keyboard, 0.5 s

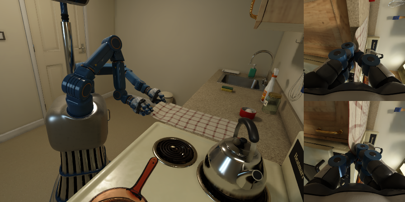R 14 459 888, 85 25 -47, 22 -97 -12, 0, tips 0 -5 115, 17 8 119, -17 8 120. L 113 461 1065, 78 28 -55, 23 -96 -16, 0, tips 0 5 116, 18 -6 119, -17 -8 120. Camera 471, 3 40 92, 100 -8 0

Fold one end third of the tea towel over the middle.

R> a41 f1 w23 e4 l1 L> a40 w23 k1 e4
